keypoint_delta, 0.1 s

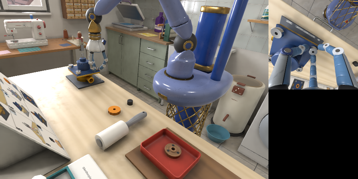R -184 326 825, 0 100 0, 66 0 -75, 31, tips 0 -24 146, 21 12 146, -21 12 146. Base. Camera 410, 3 48 88, 100 -6 0

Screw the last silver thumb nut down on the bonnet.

R500500500492501498508501501t500501500i500500500m500500500 B500500500
